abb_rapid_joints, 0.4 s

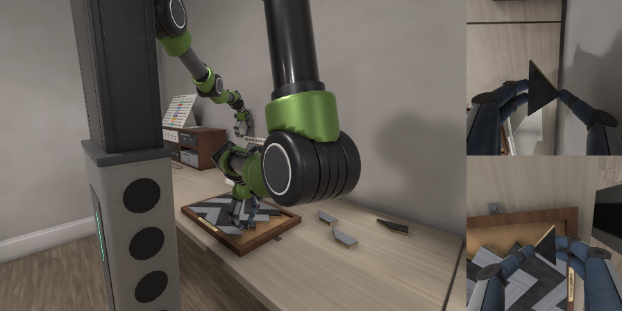R joints -72 -24 111 -38 -75 -103, 217 -12 869, -2 0 -100, -100 -2 2, 29, tips 0 -23 145, 12 23 146, -12 23 146. L joints 32 56 34 25 -59 136, 717 573 1062, -3 0 -100, 100 -8 -3, 43, tips 0 30 145, 12 -30 147, -12 -30 147. Torso joints 769. Base. Camera -217 -501 1235, 61 76 -21, 78 -62 -1
T_ROB_R: MoveAbsJ [-71.6,-24.4,110.7,-37.7,-75.1,-103.0], vmax, fine, tool0;
T_ROB_R: g_MoveTo 28.9;
T_ROB_R: Set_thumb [0.0,-22.9,145.2];
T_ROB_R: Set_index [11.5,23.3,146.5];
T_ROB_R: Set_middle [-11.5,22.9,146.3];
T_ROB_L: MoveAbsJ [31.9,55.7,33.6,25.4,-59.4,136.0], vmax, fine, tool0;
T_ROB_L: g_MoveTo 43.1;
T_ROB_L: Set_thumb [0.0,30.2,145.3];
T_ROB_L: Set_index [11.5,-29.9,146.7];
T_ROB_L: Set_middle [-11.5,-29.9,146.7];
Set_torso [769.3];
Set_base [0.0,0.0,0.0];

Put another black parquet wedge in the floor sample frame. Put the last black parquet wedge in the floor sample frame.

T_ROB_R: MoveAbsJ [-78.0,-25.2,109.3,-38.3,-76.8,-96.9], vmax, fine, tool0;
T_ROB_R: g_MoveTo 14.4;
T_ROB_R: Set_thumb [0.0,-14.8,142.9];
T_ROB_R: Set_index [11.5,16.3,144.6];
T_ROB_R: Set_middle [-11.5,16.0,144.5];
T_ROB_L: MoveAbsJ [31.9,55.6,33.7,25.4,-59.5,136.0], vmax, fine, tool0;
T_ROB_L: g_MoveTo 28.4;
T_ROB_L: Set_thumb [0.0,21.8,142.9];
T_ROB_L: Set_index [11.5,-23.9,145.0];
T_ROB_L: Set_middle [-11.5,-22.4,145.5];
Set_base [0.0,-0.1,0.0];
